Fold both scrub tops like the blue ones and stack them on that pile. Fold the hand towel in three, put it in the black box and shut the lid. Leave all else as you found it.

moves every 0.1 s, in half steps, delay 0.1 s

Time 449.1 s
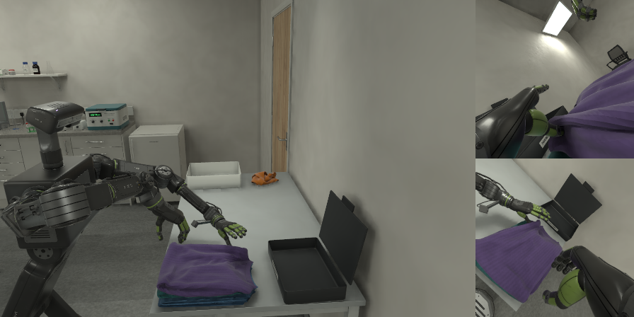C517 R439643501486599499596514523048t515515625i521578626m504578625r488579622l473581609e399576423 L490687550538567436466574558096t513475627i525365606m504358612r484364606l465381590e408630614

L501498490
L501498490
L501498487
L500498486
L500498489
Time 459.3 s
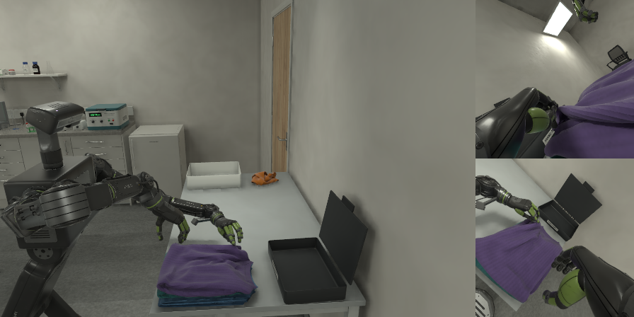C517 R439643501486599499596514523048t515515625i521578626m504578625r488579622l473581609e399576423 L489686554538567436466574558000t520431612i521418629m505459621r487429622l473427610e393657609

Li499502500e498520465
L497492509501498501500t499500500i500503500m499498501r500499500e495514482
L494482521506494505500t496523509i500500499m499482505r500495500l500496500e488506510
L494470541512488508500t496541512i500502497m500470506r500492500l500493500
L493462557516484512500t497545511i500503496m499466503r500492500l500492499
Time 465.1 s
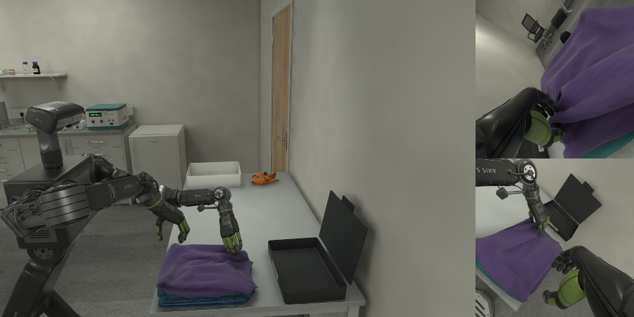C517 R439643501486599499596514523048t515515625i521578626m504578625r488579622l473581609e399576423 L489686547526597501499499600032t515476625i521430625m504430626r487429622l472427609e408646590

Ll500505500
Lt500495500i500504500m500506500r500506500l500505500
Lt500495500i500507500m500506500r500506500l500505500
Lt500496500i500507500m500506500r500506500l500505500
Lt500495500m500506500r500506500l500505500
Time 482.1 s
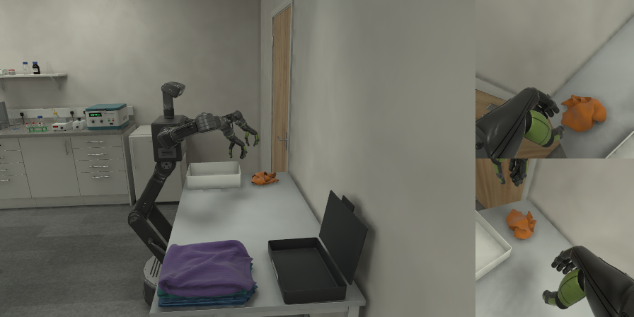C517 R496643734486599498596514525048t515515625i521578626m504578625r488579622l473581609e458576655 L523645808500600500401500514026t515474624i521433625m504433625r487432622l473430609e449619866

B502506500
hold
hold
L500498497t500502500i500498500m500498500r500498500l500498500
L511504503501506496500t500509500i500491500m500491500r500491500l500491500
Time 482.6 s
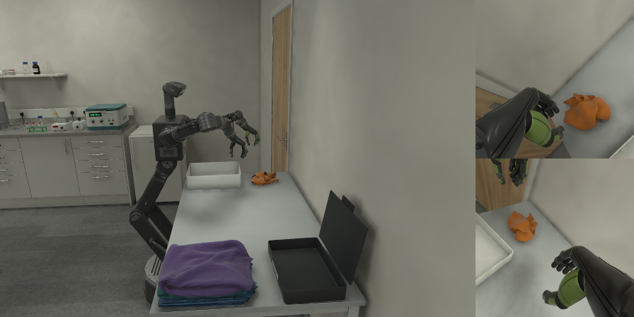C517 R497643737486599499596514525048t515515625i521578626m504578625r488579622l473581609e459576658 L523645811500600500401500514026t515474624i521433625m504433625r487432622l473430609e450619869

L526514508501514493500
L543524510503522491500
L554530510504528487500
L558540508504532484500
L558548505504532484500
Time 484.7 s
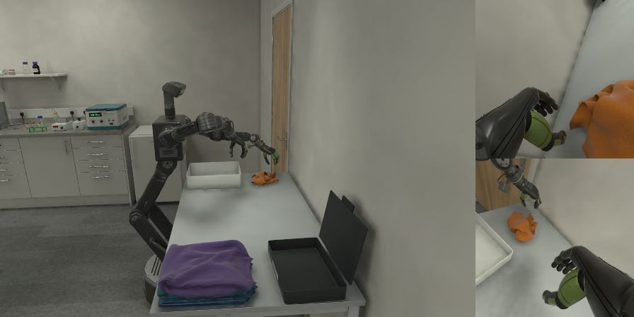C517 R497643737486599499596514525048t515515625i521578626m504578625r488579622l473581609e459576658 L559682813528596501427521565044t515483624i521424625m504424625r487423622l473421609e457636852

L504534498500506497500t500496500i500502500m500501500
L508542497498508496500t501487498i500507499m500504500
L510546498498508496500t500500501i500500501m500500501
L510546498498508496500t501490498i500506499m500503500
L508546497t499507501i500498500m500501500
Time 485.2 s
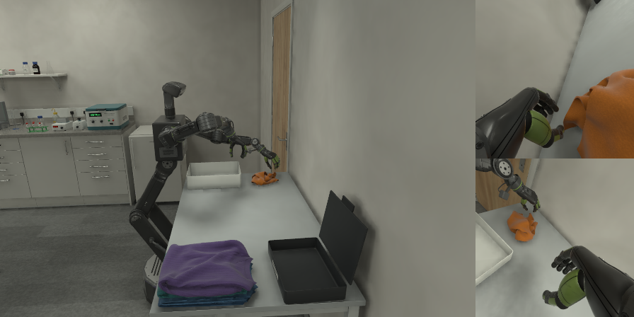C517 R497643737486599499596514525048t515515625i521578626m504578625r488579622l473581609e459576658 L561692813530595498431523569028t516471623i521430625m504427625r487427622l473425609e459640846

L508542497t499507501i500499500m500501500
L507534498
L504524498
L499512499
hold
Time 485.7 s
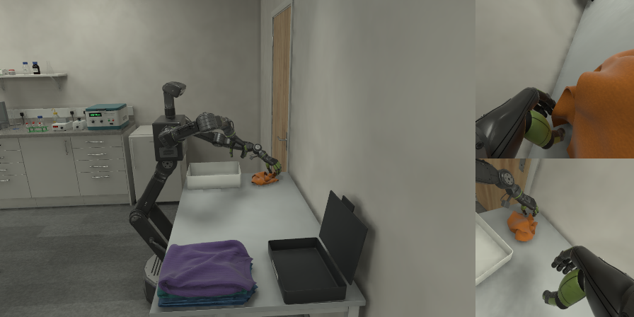C517 R497643737486599499596514525048t515515625i521578626m504578625r488579622l473581609e459576658 L564703812531595497433524570036t515478624i521428625m504427625r487427622l473425609e463642835

hold
hold
hold
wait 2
L494494500
hold
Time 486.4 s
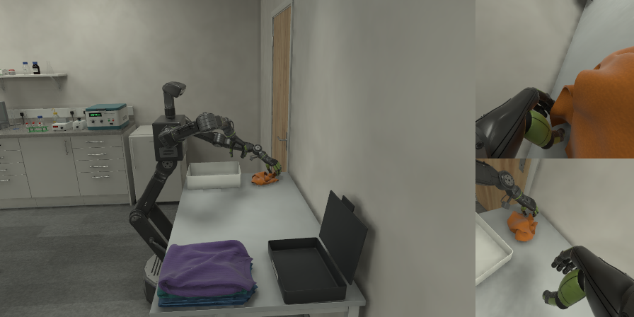C517 R497643737486599499596514525048t515515625i521578626m504578625r488579622l473581609e459576658 L564703812531595497433524570036t515478624i521428625m504427625r487427622l473425609e463643835

hold
hold
L493496496
L488496492
L490496493
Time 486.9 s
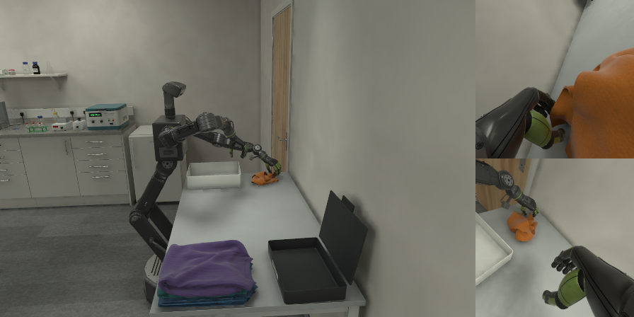C517 R497643737486599499596514525048t515515625i521578626m504578625r488579622l473581609e459576658 L564703812531595497433524570036t515478624i521428625m504427625r487427622l473425609e462643836

L493496496
hold
hold
Lt500495500i500504500m500505500r500505500l500505500
hold
Lt500495500i500504500m500505500r500505500l500505500
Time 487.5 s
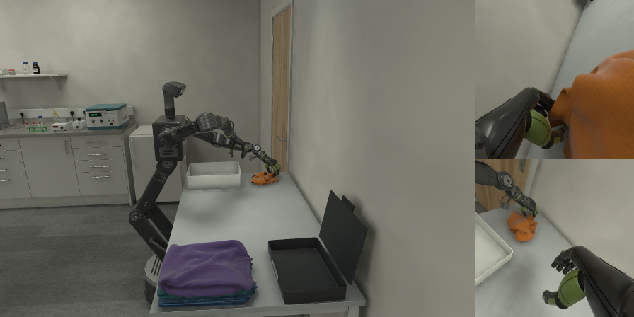C517 R497643737486599499596514525048t515515625i521578626m504578625r488579622l473581609e459576658 L563703811531595497433524570035t515478624i521429625m504428625r487428622l473426609e461644837

Lt500496500i500504500m500505500r500505500l500505500
Lt500496500i500504500m500505500r500505500l500505500
Lt500496500i500504500m500505500r500505500l500505500
Lt500496500i500504500m500505500r500505500l500505500
Lt500496500i500504500m500505500r500505500l500505500
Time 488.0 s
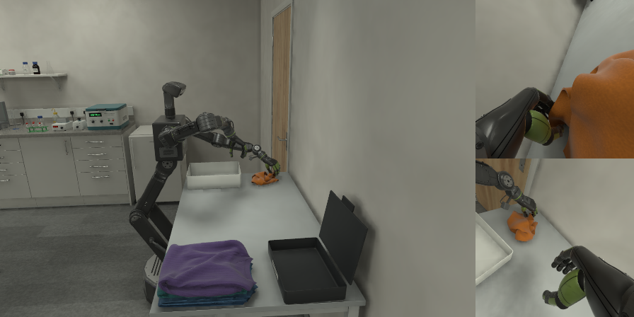C517 R497643737486599499596514525048t515515625i521578626m504578625r488579622l473581609e459576658 L563703811531595497433524570021t515471624i521435625m504436625r487436622l472434609e461644837

Lt500496500i500504500m500505500r500505500l500505500
Lt500496500i500504500m500505500r500505500l500505500
Lt500496500i500504500m500505500r500505500l500505500
Lt500496500i500505500m500505500r500505500l500505500
Lt500495500i500505500m500505500r500505500l500505500
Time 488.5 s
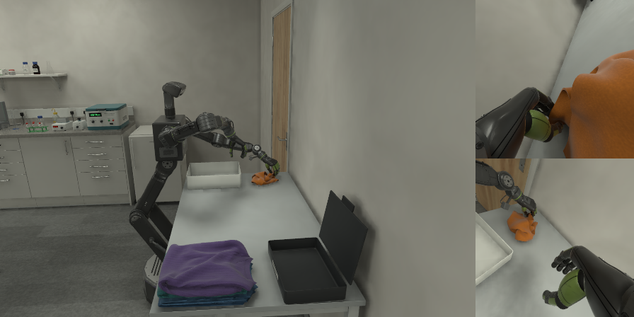C517 R497643737486599499596514525048t515515625i521578626m504578625r488579622l473581609e459576658 L563703811531595497433524570007t515465624i521441625m504444625r487444622l472442609e461644837

Lt500495500i500505500m500505500r500505500l500505500
Lt500495500i500505500m500505500r500506500l500505500
Lt500493500i500506500m500506500l501505500
Li500507499m500505499
Lt500493498i500504498m500503498
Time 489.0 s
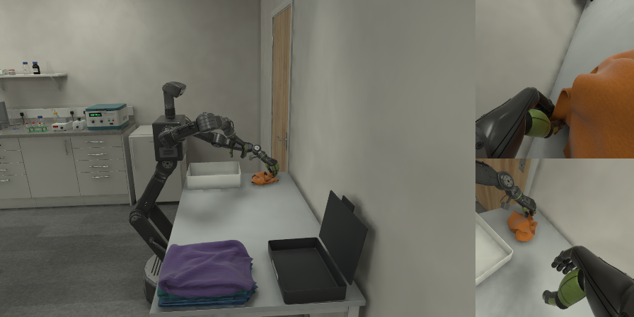C517 R497643737486599499596514525048t515515625i521578626m504578625r488579622l473581609e459576658 L563703811531595497433524570001t515463626i521446627m504449627r487452622l472450609e461644837

Lt502477492i499512496m501508496
Lt504464484i498520492m502512494
Lt505455476i497525488m502515492
Li497525488
hold
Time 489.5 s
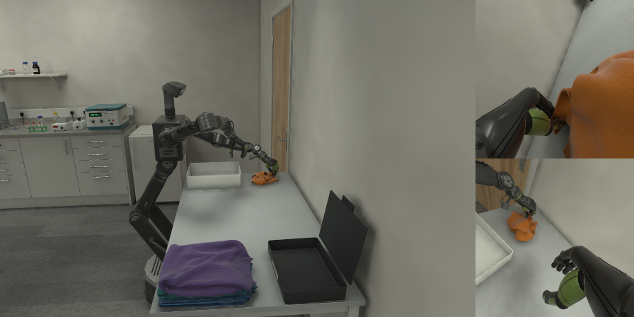C517 R497643737486599499596514525048t515515625i521578626m504578625r488579622l473581609e459576658 L563703811531595497433524570000t515461626i521448626m507451627r487453622l473452609e461644837

hold
hold
L496480499
L494462497e498486526
L494440497
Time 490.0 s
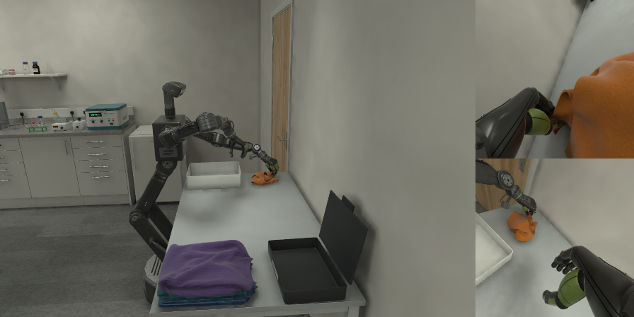C517 R497643737486599499596514525048t515515625i521578626m504578625r488579622l473581609e459576658 L563701811531595497433524570000t515460626i522447626m504451627r487453622l473452609e461644838

L491426497497500500500
L490418496496500502500
L486420495496500504500
L484420491492498506500
L483422489489496509500
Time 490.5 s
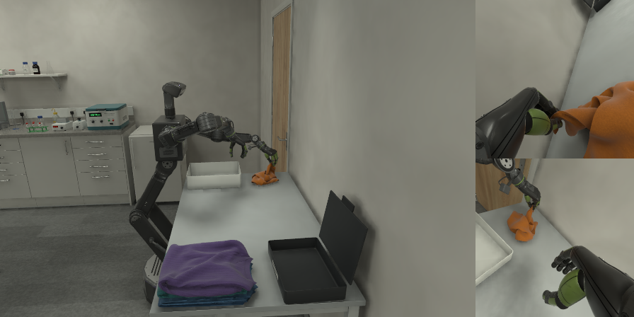C517 R496643737486599499596514525048t515515625i521578626m504578625r488579622l473581609e459576658 L561683810530595495433525570000t515460626i522447626m504451627r487453622l473452609e459637849

L480422486489496509500e502468521
L478424482489498509500e502466518
L477426481489498509500
L477424481489498509500
L475424482490496505500
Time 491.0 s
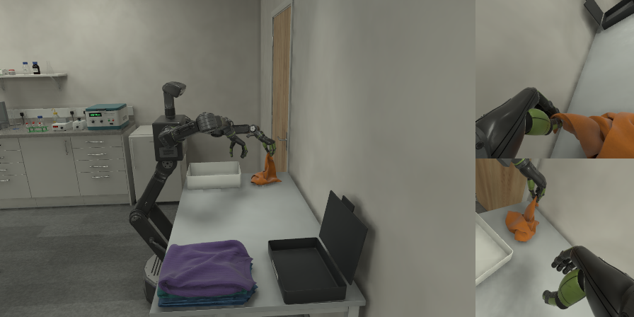C517 R497643737486599499596514525048t515515625i521578626m504578625r488579622l473581609e459576658 L555662805522596486428526565000t515460626i522447626m504451627r487453622l473452609e459629855

L474424484490498499500
L474426484491498495500
L473424482491498492500
L471426478493498493500
L472428477494498492500
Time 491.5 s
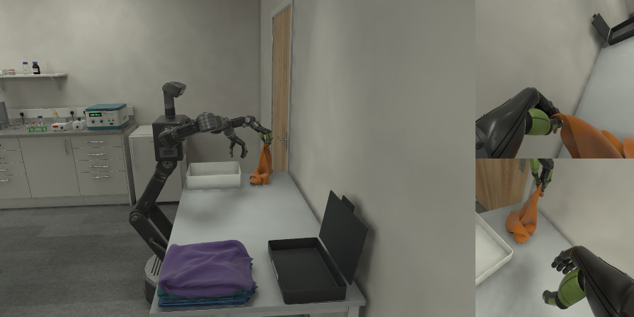C517 R496643737486599499596514525048t515515625i521578626m504578625r488579622l473581609e459576658 L550644801525595479428533561000t515460626i522447626m504451627r487453622l473452609e456624861

L472428474493498490500e496476513
L472432474493498493500
L475444479494498495500
L481460485496500496500
L490478493497500497500
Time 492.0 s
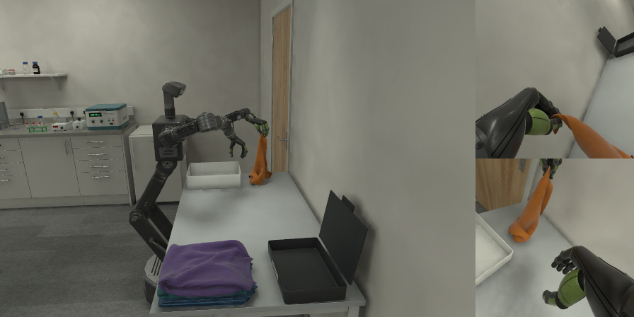C517 R496643737486599499596514525048t515515625i521578626m504578625r488579622l473581609e459576658 L543625794532591474429541557000t515460626i522447626m504451627r487453622l473452609e455619864

hold
hold
hold
hold
hold
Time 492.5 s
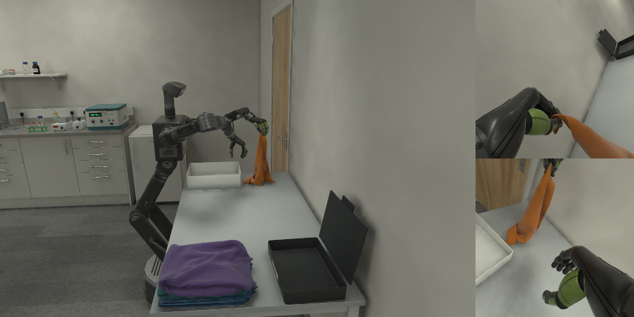C517 R497643737486599499596514525048t515515625i521578626m504578625r488579622l473581609e459576658 L543624794533591473429542557000t515460626i522447626m504451627r487453622l473452609e455618865

L497498497
hold
hold
L499498499
hold
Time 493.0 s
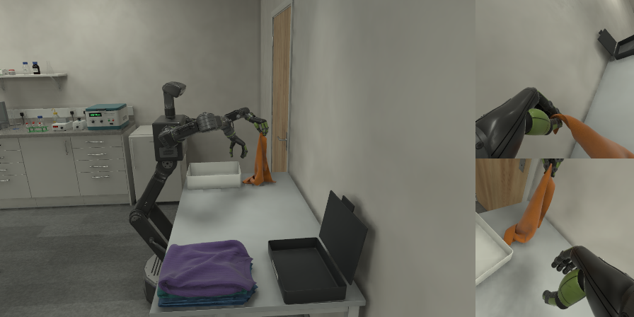C517 R497643737486599499596514525048t515515625i521578626m504578625r488579622l473581609e459576658 L542624794533591473429542557000t515460626i522447626m504451627r487453622l473452609e455618864

hold
hold
hold
hold
hold
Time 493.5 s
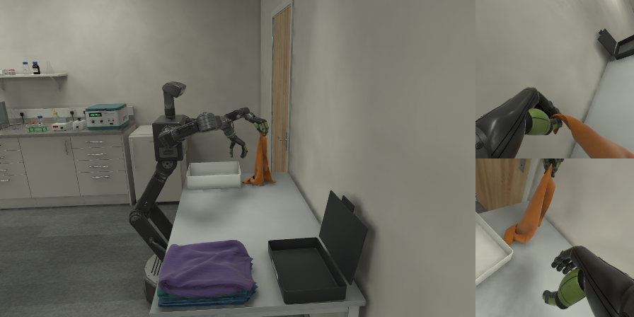C517 R497643737486599499596514525048t515515625i521578626m504578625r488579622l473581609e459576658 L543624794533591473429542557000t515460626i522447626m504451627r487453622l473452609e455618864

hold
hold
hold
hold
hold
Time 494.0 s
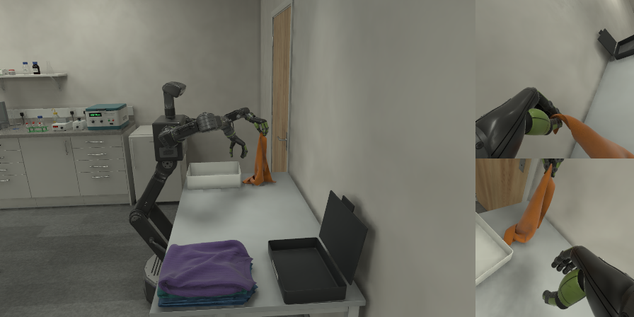C517 R497643737486599499596514525048t515515625i521578626m504578625r488579622l473581609e459576658 L543624794533591473429542557000t515460626i522447626m504451627r487453622l473452609e455618864

hold
hold
hold
hold
hold
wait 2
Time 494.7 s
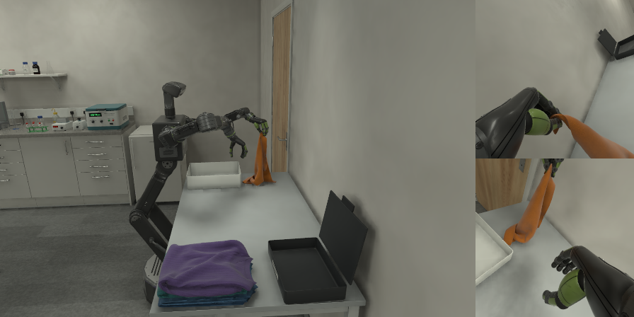C517 R497643737486599499596514525048t515515625i521578626m504578625r488579622l473581609e459576658 L543624794533591473429542557000t515460626i522447626m504451627r487453622l473452609e455618864

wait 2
B500497500
B499490500
B498481500
B496472499
B495463499
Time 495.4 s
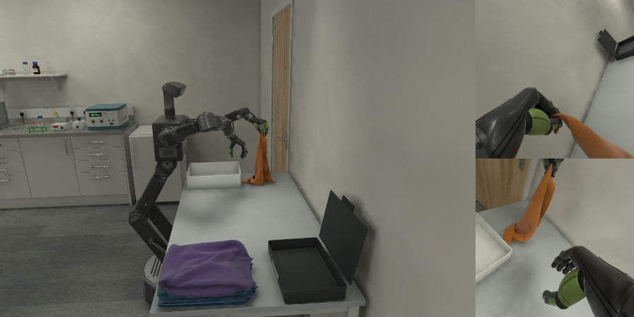C517 R496643734486599498596514525048t515515625i521578626m504578625r488579622l473581609e459576654 L543624791533590473429543556000t515460626i522447626m504451627r487453622l473452609e455618860

B495455499
B494449499
B493444499
B493440499
B493437499
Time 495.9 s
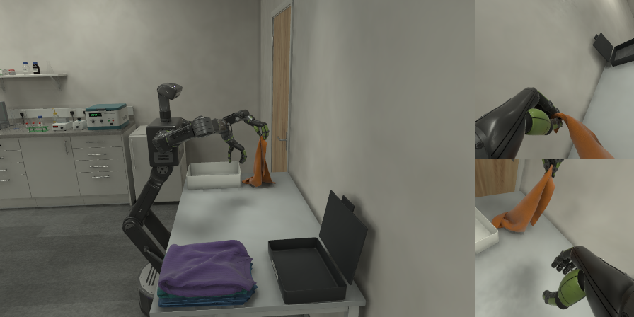C517 R494643708486599499596514525048t515515625i521578626m504578625r488579622l473581609e456576629 L540624764533591473430542557000t515460626i522447626m504451627r487453622l473452609e453618835

B493436499
B493436499
B492438498
B493442498
B494446499
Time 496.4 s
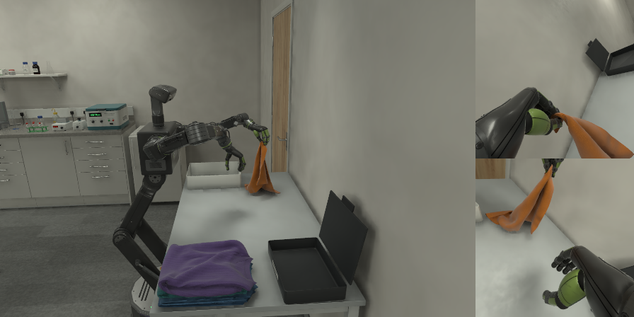C517 R491643673486599499596514525048t515515625i521578626m504578625r488579622l473581609e453576595 L538624729533591473430542557000t515460626i522447626m504451627r487453622l473452609e451618801

B494451499
B495458499
B496466500
B497474500
B498483500
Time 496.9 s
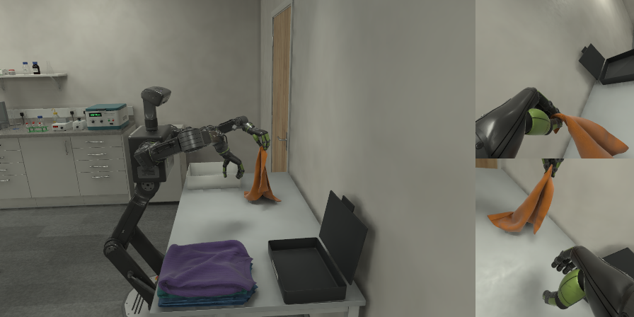C517 R489643647486599499596514524048t515515625i521578626m504578625r488579622l473581609e451576570 L536624703533591473430542558000t515460626i522447626m504451627r487453622l473452609e449618776

B499492499
hold
hold
hold
hold
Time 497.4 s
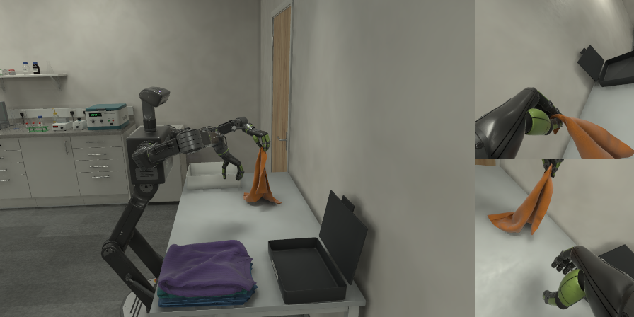C517 R489643643486599499596514524048t515515625i521578626m504578625r488579622l473581609e450576565 L536624699532591473430542557000t515460626i522447626m504451627r487453622l473452609e448618771

hold
hold
hold
hold
hold
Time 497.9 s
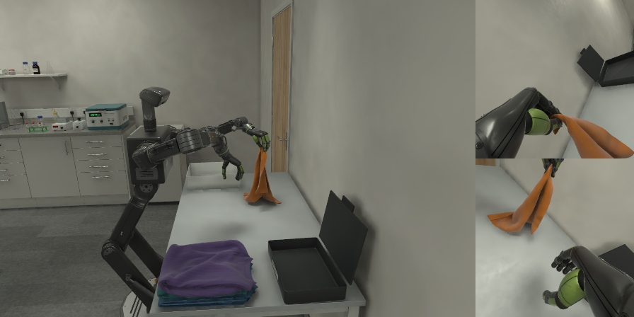C517 R489643643486599499596514524048t515515625i521578626m504578625r488579622l473581609e450576565 L536624699532591473430542558000t515460626i522447626m504451627r487453622l473452609e449618771

hold
hold
hold
hold
hold
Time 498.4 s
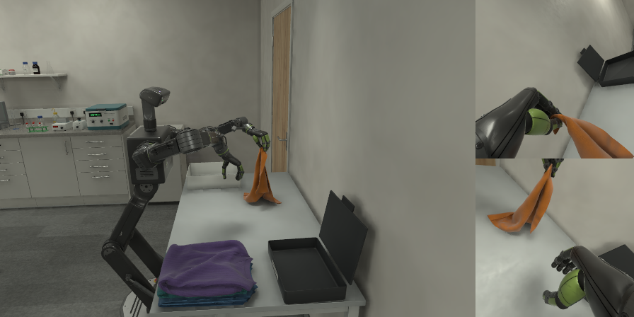C517 R489643643486599499596514524048t515515625i521578626m504578625r488579622l473581609e450576565 L536624699532591473430542557000t515460626i522447626m504451627r487453622l473452609e449618771

hold
hold
hold
hold
hold
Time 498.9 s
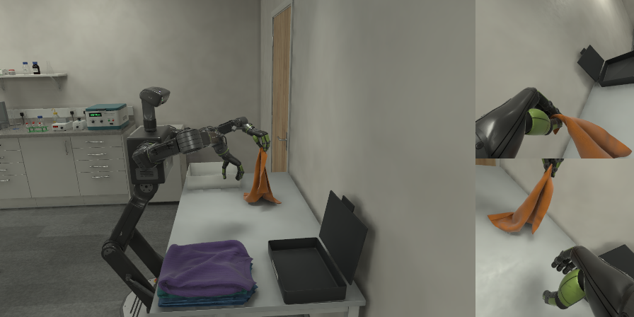C517 R489643643486599499596514524048t515515625i521578626m504578625r488579622l473581609e450576565 L536624699532591473430542557000t515460626i522447626m504451627r487453622l473452609e449618771

hold
hold
hold
hold
hold
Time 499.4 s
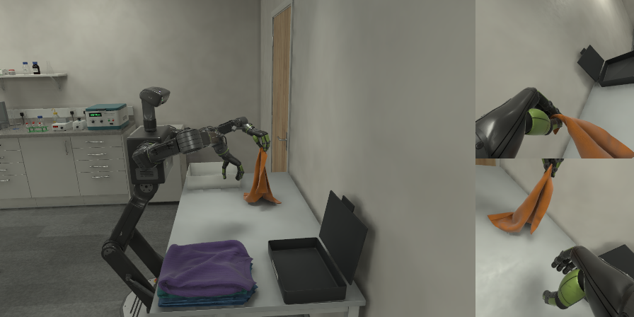C517 R489643643486599499596514524048t515515625i521578626m504578625r488579622l473581609e450576565 L536624699532591473430542557000t515460626i522447626m504451627r487453622l473452609e449618771

hold
hold
hold
hold
hold
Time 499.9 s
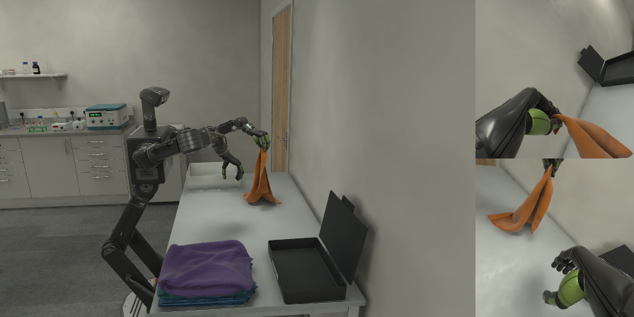C517 R489643643486599499596514524048t515515625i521578626m504578625r488579622l473581609e450576565 L536624699532591473430542557000t515460626i522447626m504451627r487453622l473452609e449618771

hold
hold
hold
hold
hold
R500502500504506498500t500499500i500501500m500501500r500501500l500501500
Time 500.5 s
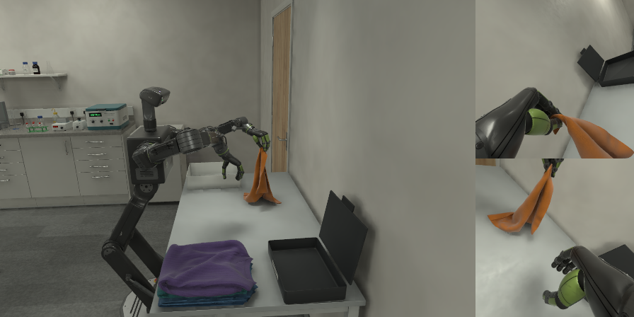C517 R489643643486599499596514524048t515515625i521578626m504578625r488579622l473581609e450576565 L536624699532591473430542557000t515460626i522447626m504451627r487453622l473452609e449618771

R504504501511510497500
R509510503518516495500
R511512505522522494500
R513516510525526494500
R516518512525526494500
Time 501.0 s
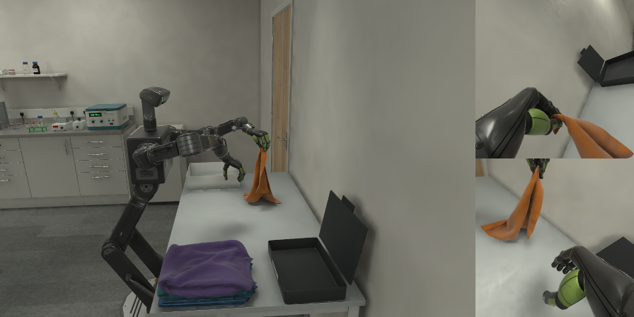C517 R491645644490599512599508514050t515514625i521579626m504579625r488579622l472582609e450580562 L536624699532591473430542557000t515460626i522447626m504451627r487453622l473452609e449618771

R519518515524524492500
R519520518524524492500
R518522519525524494500
R518524519525524494500e516534509
R519524521524524492500
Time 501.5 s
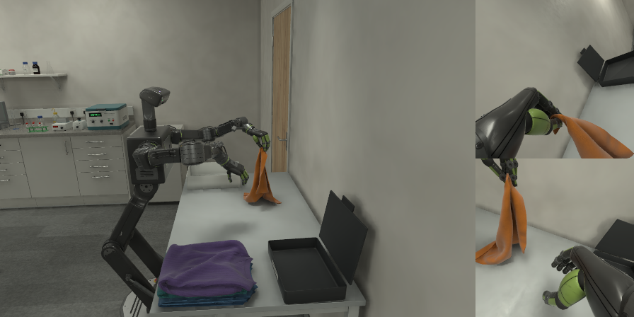C517 R497651650501594535600502492050t515514625i521579626m504579625r488579622l472582609e453589562 L536624699532591473430542557000t515460626i522447626m504451627r487453622l473452609e449618771

R520526522524526492500
R523526522524526492500
R525528523524524489500
R528528529525522488500
R529532533525522488500
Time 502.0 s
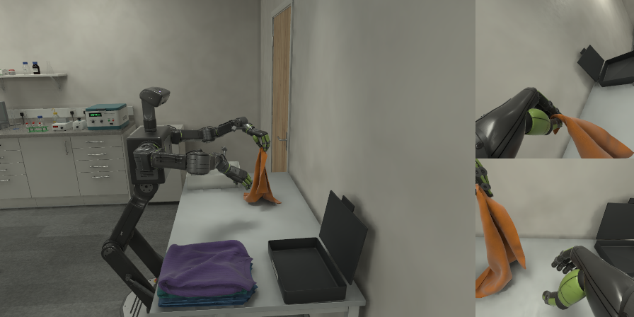C517 R504658656518583553595499469050t515514625i521579626m504579625r488579622l472582609e458600565 L536624699533591473430542557000t515460626i522447626m504451627r487453622l473452609e449618771

R529534539524524489500e524562542
R531538543525524488500e520578549
R531540546525522488500e510596548
R531542543524522489500e498608548
R528532535518520490500e491596544
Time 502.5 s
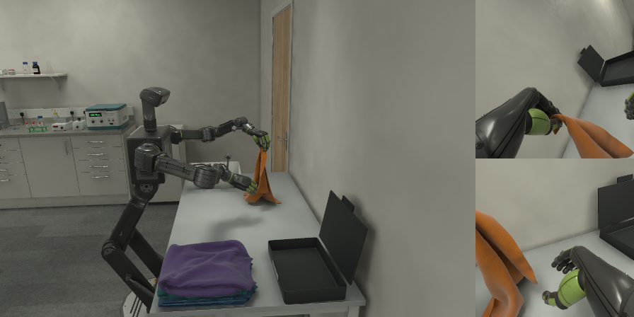C517 R514668668538566564587499450050t515514625i521579626m504579625r488579622l472582609e463620576 L536624699532591473430542557000t515460626i522447626m504451627r487453622l473452609e449618771

R519522524514514491500e488572536
R507510513e492538520
R500502503503502500500
R499498499
hold
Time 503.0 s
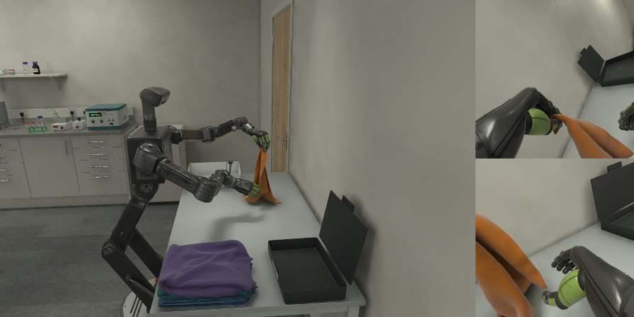C517 R519673674548557566581500441050t515514625i521579626m504579625r488579622l472582609e461636583 L536624699533591473430542557000t515460626i522447626m504451627r487453622l473452609e449618771

R499498499
R502498507
R506498517e501516520
R509502528e497530530
R514506535500502497500e495536540
